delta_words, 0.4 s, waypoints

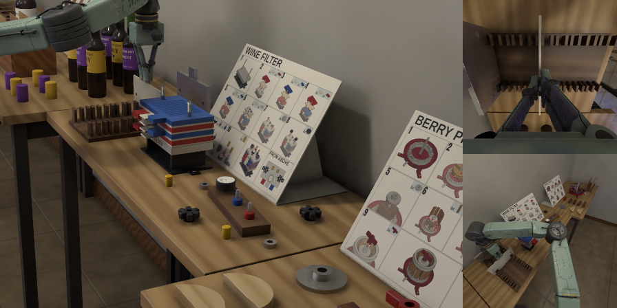R -220 510 2018, 0 100 0, -88 0 -48, 3. Base. Camera 655, 1 34 94, 100 -3 0

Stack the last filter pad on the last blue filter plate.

R right 2 up 75 near 6 tipaway 1 tipright 2 close 3 B500500500
